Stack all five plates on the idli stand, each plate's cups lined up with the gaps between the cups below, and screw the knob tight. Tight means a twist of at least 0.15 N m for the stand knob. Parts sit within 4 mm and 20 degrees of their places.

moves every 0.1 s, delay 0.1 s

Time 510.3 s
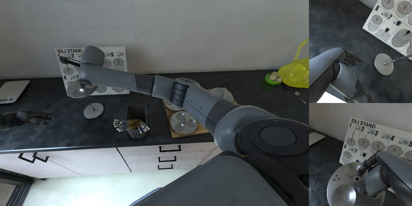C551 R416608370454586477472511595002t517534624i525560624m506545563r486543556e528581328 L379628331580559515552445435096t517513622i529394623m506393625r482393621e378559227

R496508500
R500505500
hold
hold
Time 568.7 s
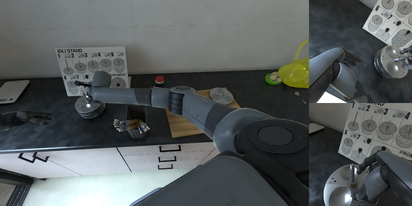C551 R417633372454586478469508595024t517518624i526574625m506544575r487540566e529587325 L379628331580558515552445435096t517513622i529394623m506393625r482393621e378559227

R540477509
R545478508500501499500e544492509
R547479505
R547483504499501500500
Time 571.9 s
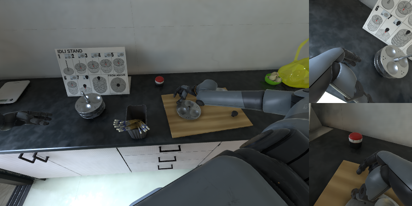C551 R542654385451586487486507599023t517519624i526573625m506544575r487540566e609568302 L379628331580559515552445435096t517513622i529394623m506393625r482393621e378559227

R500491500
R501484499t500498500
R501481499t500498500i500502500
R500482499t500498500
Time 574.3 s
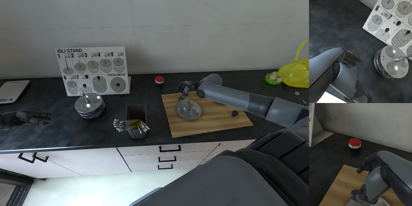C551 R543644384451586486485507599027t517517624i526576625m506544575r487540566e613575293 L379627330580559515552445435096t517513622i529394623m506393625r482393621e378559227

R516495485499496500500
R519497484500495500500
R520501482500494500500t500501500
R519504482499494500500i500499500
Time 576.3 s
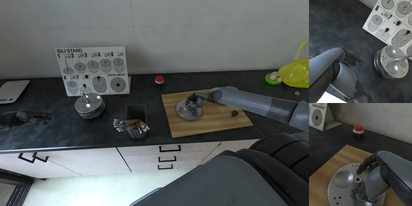C551 R560653369454586478470508595023t517519624i526573625m506544575r487540566e618569283 L379627331580559515552445435096t517513622i529394623m506393625r482393621e378559227

hold
hold
R501500500
hold
hold
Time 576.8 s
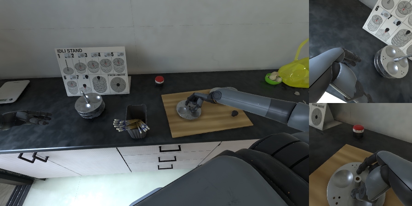C551 R560654369454586479470508595023t517519624i526573625m506544575r487540566e618569284 L379627331580559515552445435096t517513622i529394623m506393625r482393621e378559227

hold
Rt500505500i499493500
hold
Rt500505500i499493500
Rt500504500i499493500
Rt500504500i499493500
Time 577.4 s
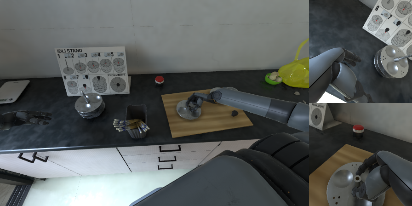C551 R560654369454586479470508595015t517524624i525567625m506544575r487540566e618569284 L379627331580559515552445435096t517513622i529394623m506393625r482393621e378559227

Rt500505500i499493500
Rt500505500i500497499
Rt500505500
Rt500503500
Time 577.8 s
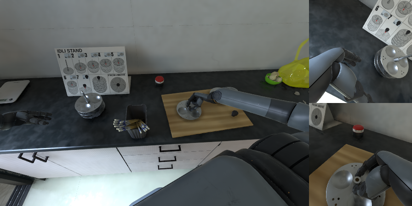C551 R560654369454586479470508595007t517529624i525560626m506544575r487540566e618569284 L379627331580559515552445435096t517513622i529394623m506393625r482393621e378559227

Rt500503499i499493499
Rt501506498i499489497m500500497r500500498
Rt501509497i499487496r500500497
Ri499490496m500500497
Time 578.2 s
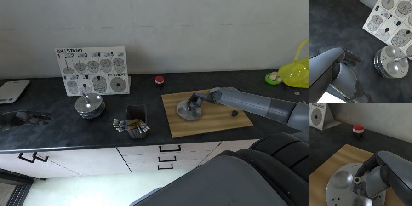C551 R560654369454586479470508595005t517530624i524557625m506544573r487540565e618569284 L379627331580559515552445435096t517513622i529394623m506393625r482393621e378559227

Rt501511497i499490496m500500497r500500497
Rm500500497r500500497
Rm500500497
Rt502510498m500500497r500500497
R500496500
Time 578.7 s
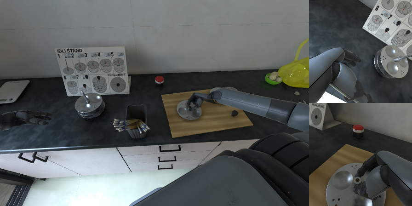C551 R560654369454586479470508595004t516530623i524557625m506544569r487540561e618569284 L379627331580559515552445435096t517513622i529394623m506393625r482393621e378559227

R499489500m500500497r500501497
R499481501500499500500
R500473501t503511497i499490497m500500497
R497468502m500501498r500501499
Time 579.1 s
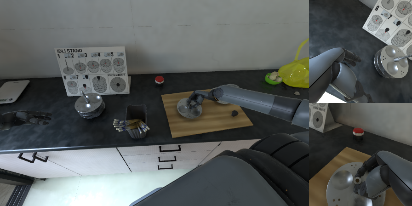C551 R560648369454586478470507595004t515530624i524557625m506544565r487541558e619566283 L379627330580559515552445435096t517513622i529394623m506393625r482393621e378559227

R489465505
R479465508e497475513
R468467510500499500500
R460469512
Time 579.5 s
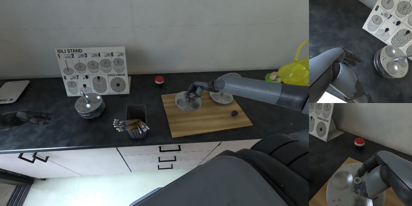C551 R553634372454586478469508595004t516530623i524557625m506545564r487542557e619557286 L379628331580559515552445435096t517513622i529394623m506393625r482393621e378559227

R456472512499499500500
R455473511
R456477510
R458480508501499501500
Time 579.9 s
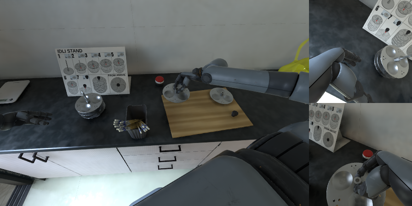C551 R535622377455586477468509594004t516530623i524557625m506545564r487542557e615553295 L379628330580559515552445435096t517513622i529394623m506393625r482393621e378559227

R461482505
R461483502
R459484500
R457484498500499500500t504510497i499489496r500501499
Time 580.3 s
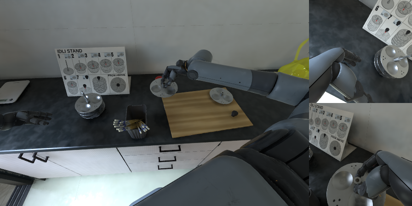C551 R517615379455586477467508594004t516531623i524557625m506545564r487542557e610562302 L379628331580559515553445435096t517513622i529394623m506393625r482393621e378559227

R456484496
R456486495
R455488495
R454489495501499500500
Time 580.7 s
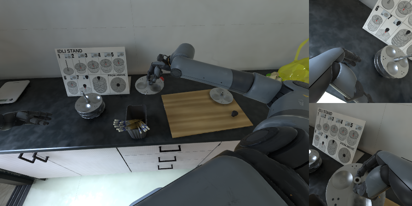C551 R498609377455586476466509594005t517530623i524557625m506545564r486543556e601570311 L379628331580559515553445435096t517513622i529394623m506393625r482393621e378559227

R453491495
R453494494500499501500
R453497494
R453498495
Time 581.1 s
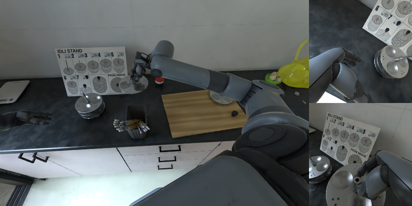C551 R478606375455586475465508593005t517530623i524557625m506545564r486543556e587578320 L379628331580559515553445435096t517513622i529394623m506393625r482393621e378559227

R453498496
R454499497
R453500497
R453501497501499500500e459500511
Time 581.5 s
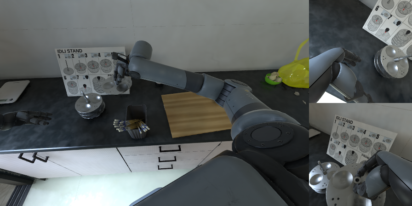C551 R457606374455586475464508593005t517530623i524557625m506545564r486543556e570582327 L379628331580559515553445435096t517513622i529394623m506393625r482393621e378559227

R453500497
R454499497
R456499496
R458500496
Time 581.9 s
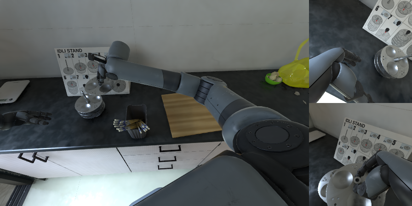C551 R437605372456586475463508593005t517530623i524557625m506545564r486543556e551582330 L379627330580559515553445435096t517513622i529394623m506393625r482393621e378559227

R458502495500500501500
R461505495
R466509496
R475511498
